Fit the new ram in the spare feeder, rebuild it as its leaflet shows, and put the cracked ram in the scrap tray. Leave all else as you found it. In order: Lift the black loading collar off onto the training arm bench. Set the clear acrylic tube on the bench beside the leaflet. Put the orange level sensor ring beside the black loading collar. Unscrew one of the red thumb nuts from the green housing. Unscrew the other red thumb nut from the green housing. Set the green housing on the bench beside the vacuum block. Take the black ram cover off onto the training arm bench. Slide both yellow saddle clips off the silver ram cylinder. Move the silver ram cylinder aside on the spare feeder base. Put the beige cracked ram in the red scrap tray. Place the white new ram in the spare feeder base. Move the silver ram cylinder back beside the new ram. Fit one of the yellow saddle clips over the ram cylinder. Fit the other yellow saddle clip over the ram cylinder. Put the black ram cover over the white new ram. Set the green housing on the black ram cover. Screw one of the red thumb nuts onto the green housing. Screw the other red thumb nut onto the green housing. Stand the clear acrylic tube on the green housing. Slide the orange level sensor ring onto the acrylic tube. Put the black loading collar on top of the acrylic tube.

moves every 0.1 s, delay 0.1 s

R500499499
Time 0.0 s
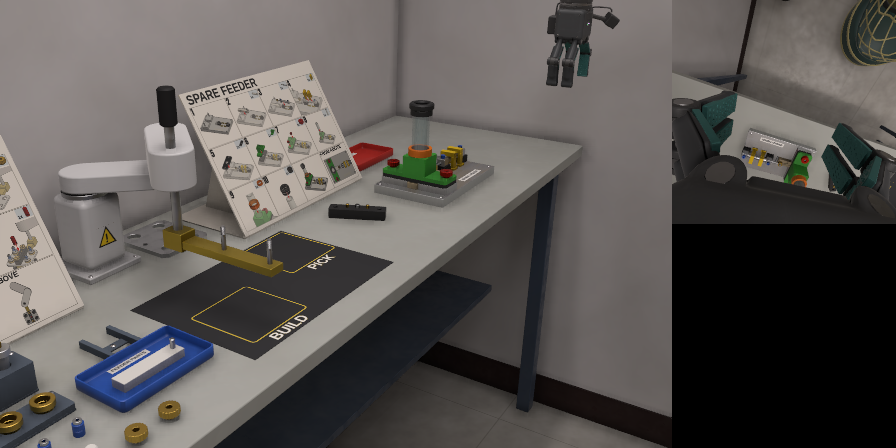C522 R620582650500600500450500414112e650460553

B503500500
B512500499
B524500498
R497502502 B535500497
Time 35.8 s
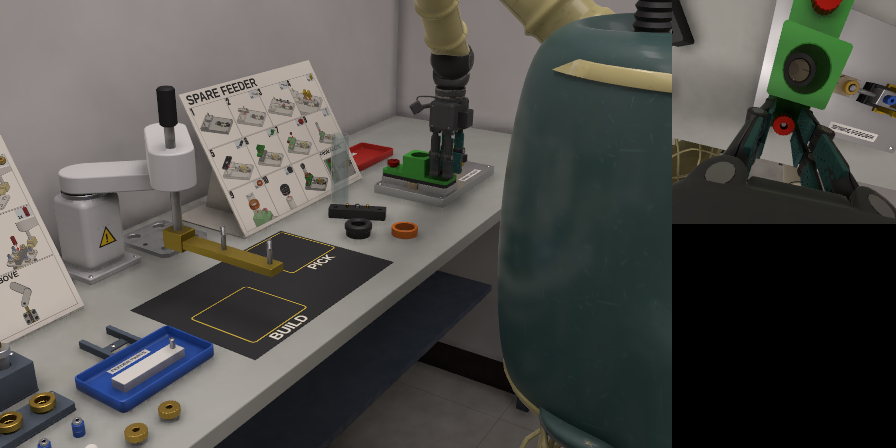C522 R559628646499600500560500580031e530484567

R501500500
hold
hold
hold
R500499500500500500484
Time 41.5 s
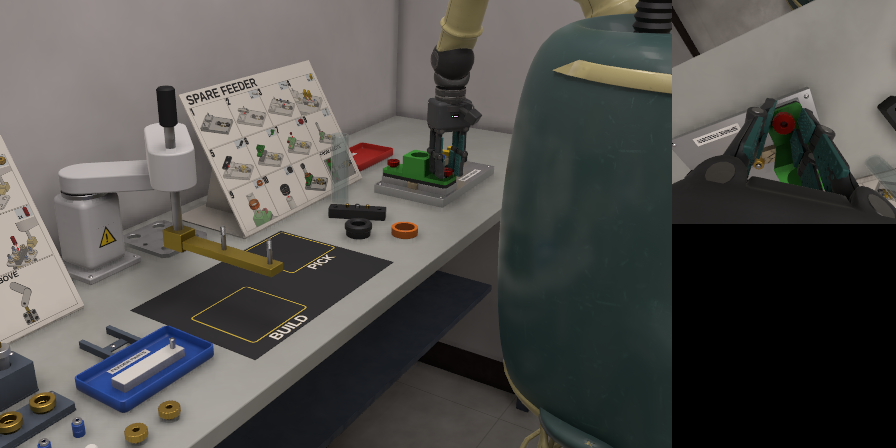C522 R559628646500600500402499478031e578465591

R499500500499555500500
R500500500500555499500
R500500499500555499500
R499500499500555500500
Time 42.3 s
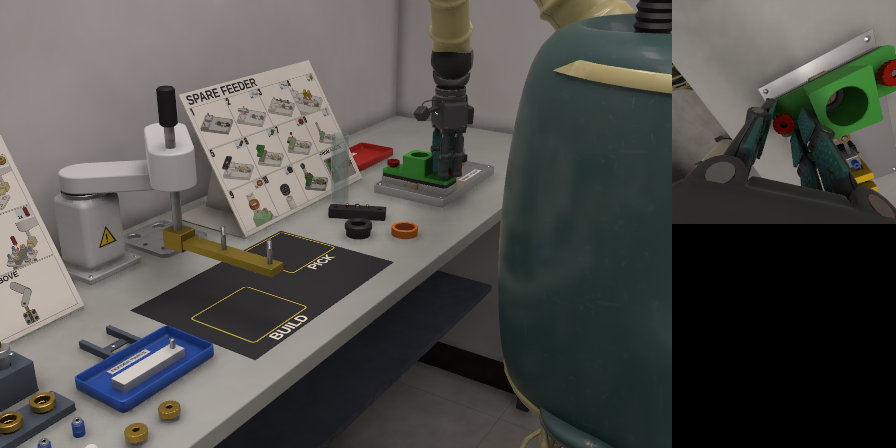C522 R559628646500600500488500599031e543475574

R500500500500555500500
R501500500500543500500
R501500499500520500500
hold
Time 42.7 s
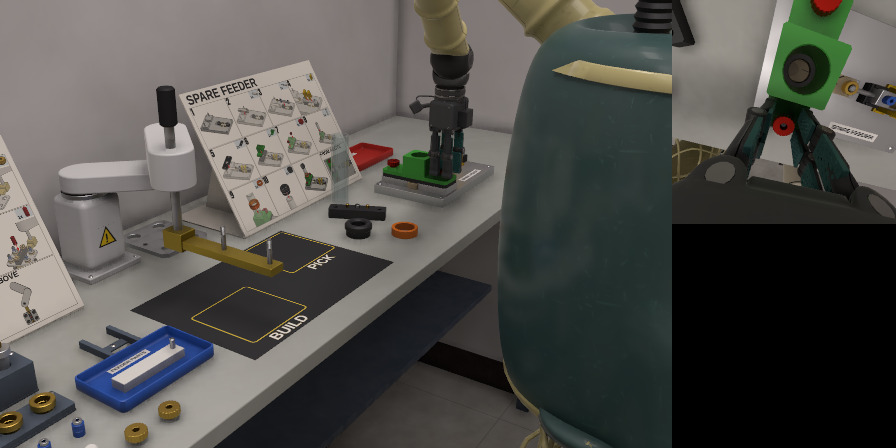C522 R559627646499600500560500580031e529485567

R500500500500500500500
hold
hold
R500499499500500500484
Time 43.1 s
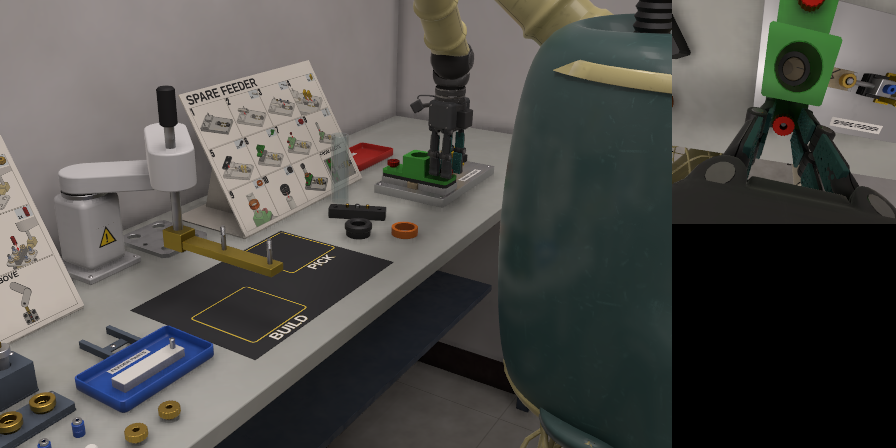C522 R559628646499600500563500577031e528485566

hold
hold
hold
R500500500500487500500
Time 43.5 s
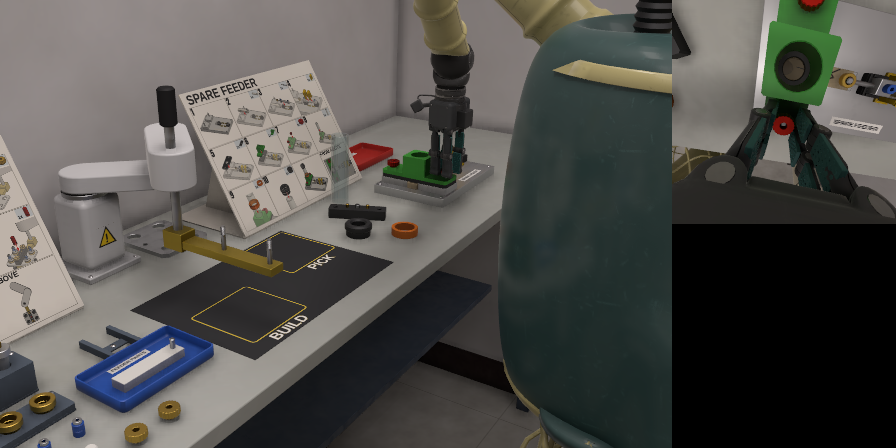C522 R559627646500600500563500577025e528485566

R500500500500465500500
R500500500500450500500
R500500500500445500500e536476518
R500500500500444501500
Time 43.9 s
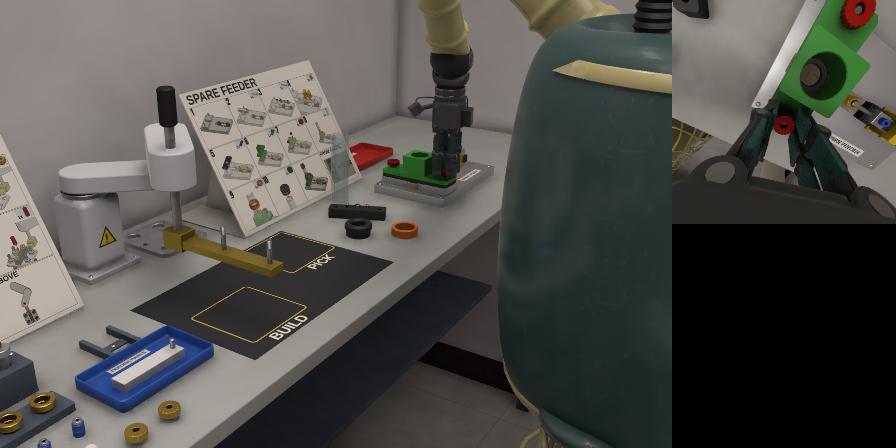C522 R559627646500600500524500597024e536479570

R499500500500445501500
R499500500499445501500
R499500500499445501500
R499500500499444501500
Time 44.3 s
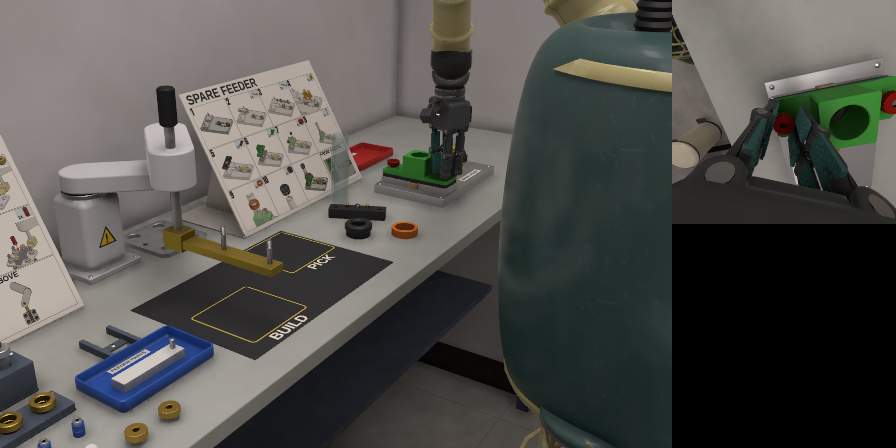C522 R559627646500600500444500583024e553470579

R499500500500445501500
R499500500500445501500
R499500500499445501500
R499500501499445501500
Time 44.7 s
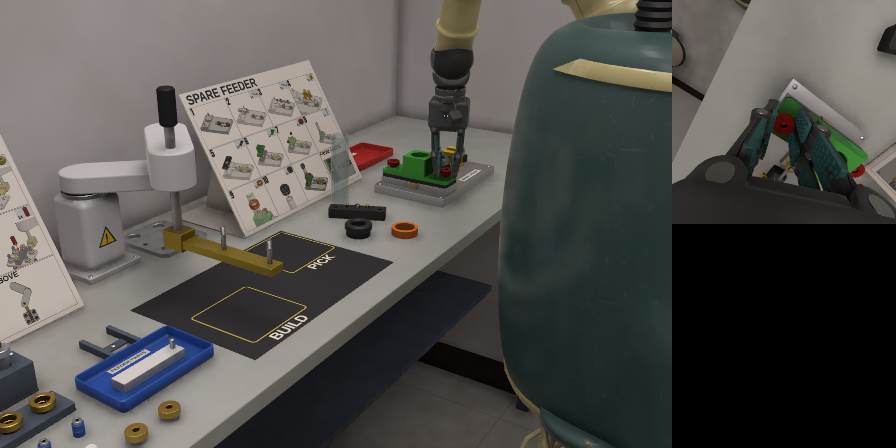C522 R559627646500600500401500514024e570465587

R499500501499444501500
R499500501500444501500
R499500501500445501500
R499500500500445501500
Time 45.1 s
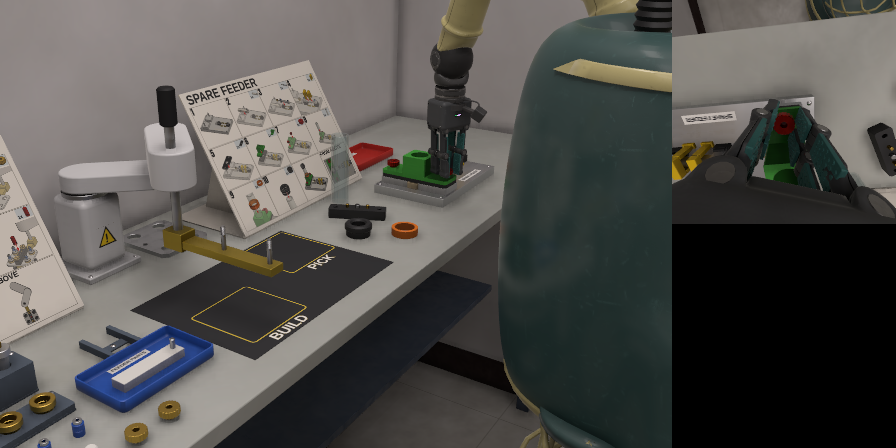C522 R559627646501600500424500436024e585464595

R499500500500445501500
R499500500499445501500
R499501500499445501500
R499501500499445501500
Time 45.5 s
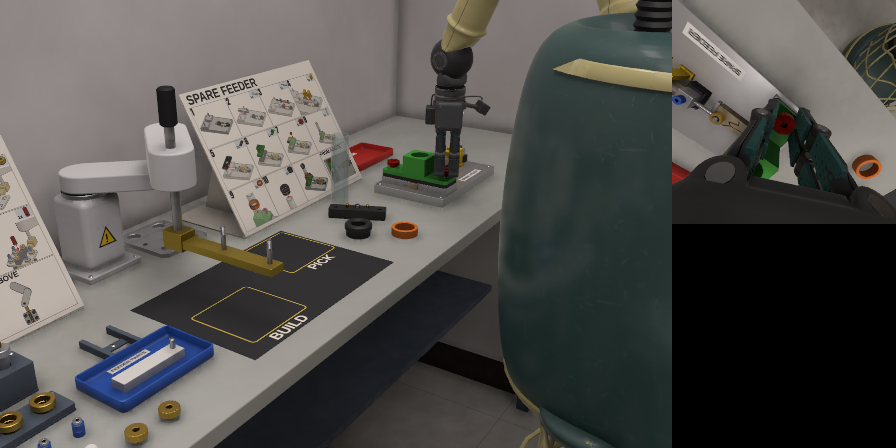C522 R559627646501600500496500400024e601465603

R499501500499445501500
R499501500499445501500
R499501500499445501500
R499501500499445501500
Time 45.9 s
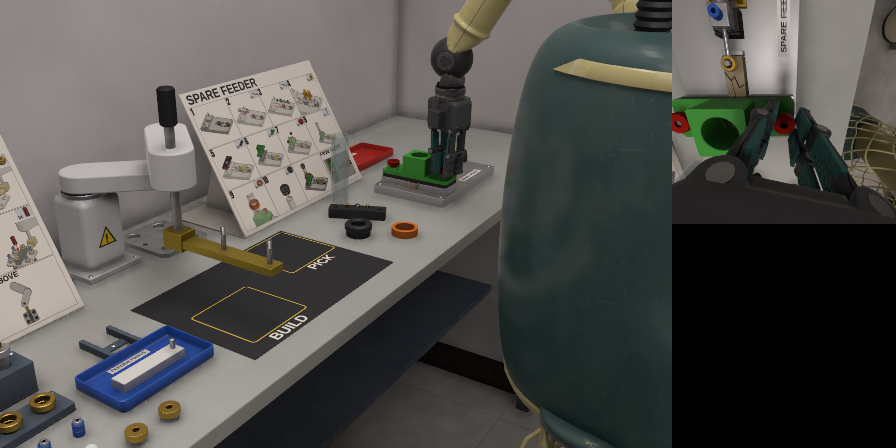C522 R559627646501600500571500430024e618471612

R499501500500444500500
R499501500500457500500
R499500500499479501500
R499500500499495501515
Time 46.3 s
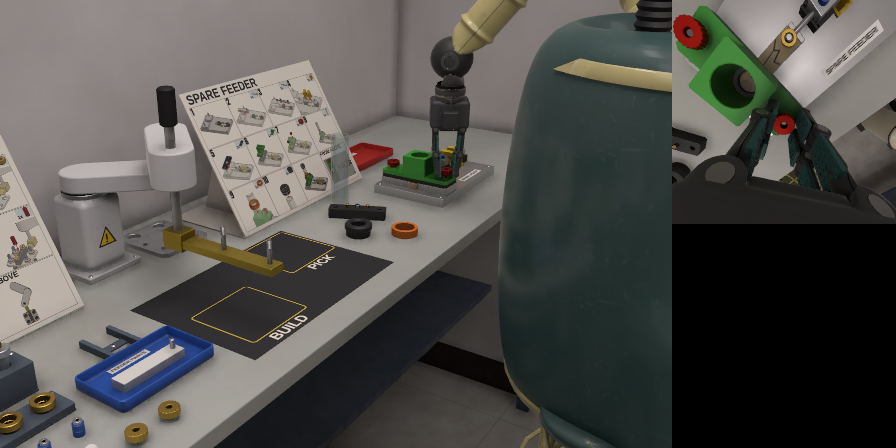C522 R559627646501600501600499499024e634480620

R499500500500500500507
hold
hold
R499500500
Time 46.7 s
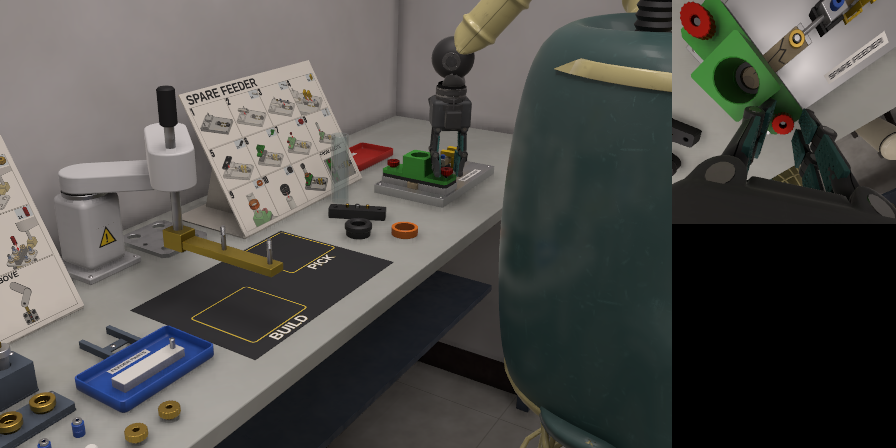C522 R559627646500600501600500504031e636481621

hold
R499500500500513500500
R499500500500535500500
R499499500500551500500
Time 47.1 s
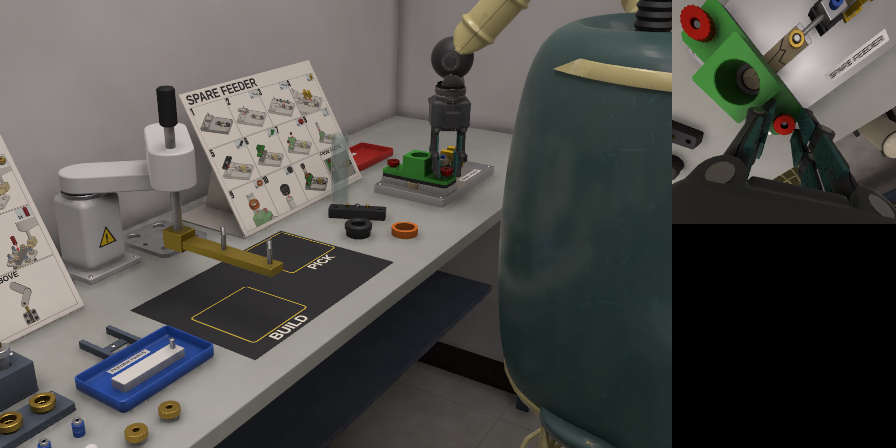C522 R559627646500600501600500497031e635480620

R500499500500556500500
R501500500499556500500
R501500500499556500500
R500499500500555499500
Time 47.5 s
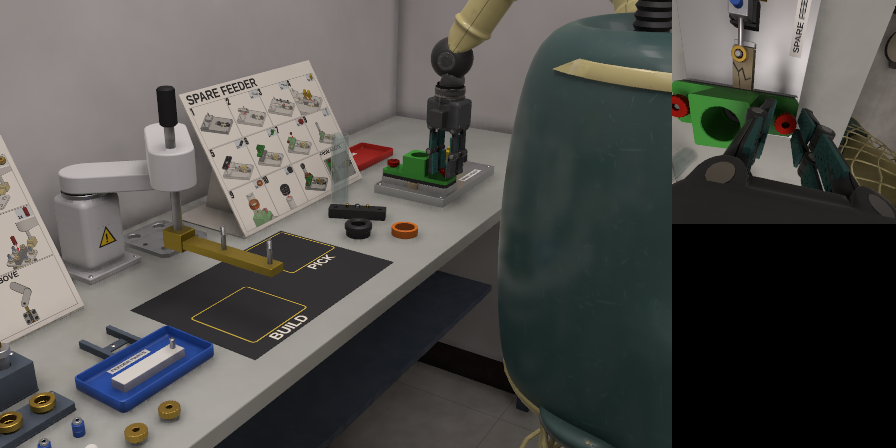C522 R559627646500600500568500427031e618471611

R500499500500555499500
R499499500500556500500
R500500501500556500500
R501500500500555500500
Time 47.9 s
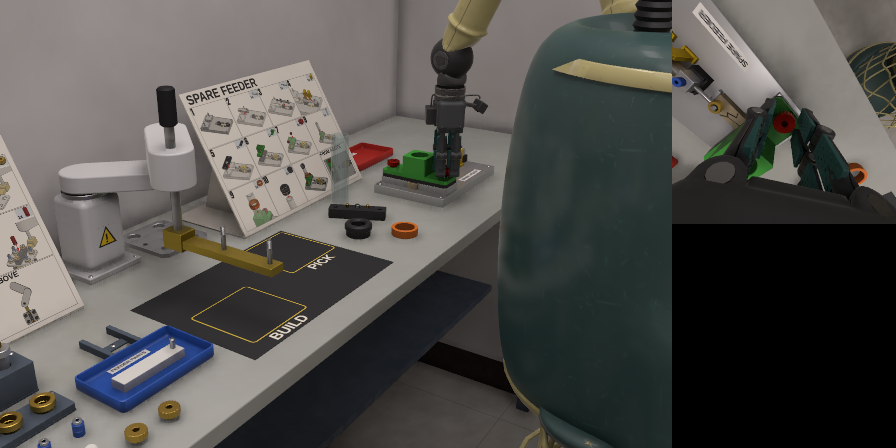C522 R558627646500600500491500400031e600465602

R500499499500555500500
R500499499500555500500
R500499500500554500500
R500500500500554500500
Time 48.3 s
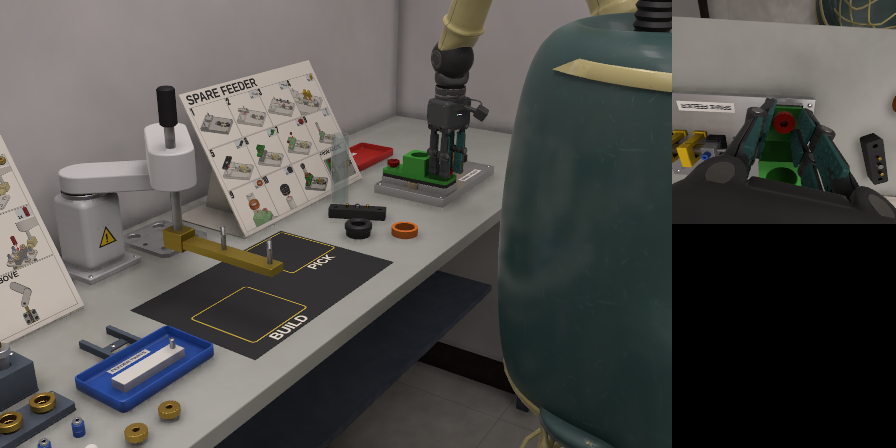C522 R559627646500600500420500441031e585464594

R500500499500555500500
R500500500500555500500
R499500500499555500500
R500500500499555500500
